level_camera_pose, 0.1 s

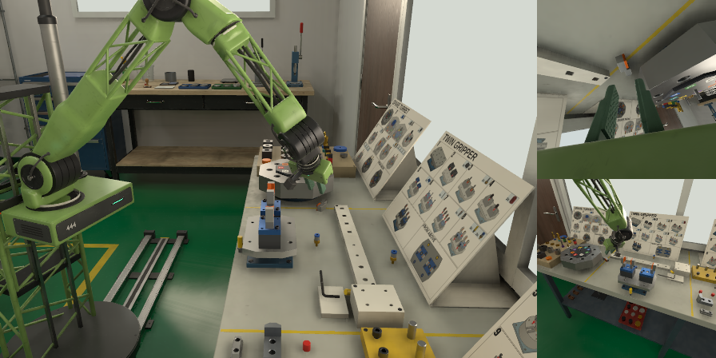R 146 456 1127, 26 80 54, -82 -11 56, 27. Camera 535, 0 35 94, 100 0 0
R536614532526580554418489556027

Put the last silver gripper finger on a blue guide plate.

R538623535534579550418499557027
